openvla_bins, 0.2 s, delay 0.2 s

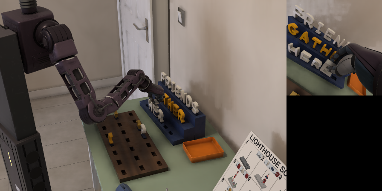R 58 25 1790, 2 77 63, 93 -26 28, 8, tips 13 30 105, 19 51 105, 4 50 105, -8 35 47, -18 35 43. Base. Camera 1063, -4 -87 -48

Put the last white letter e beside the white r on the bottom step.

138 139 134 128 128 127 0 128 128 128 128 128 128 128 128 128 128 128 128 128 128 128 128 128 128
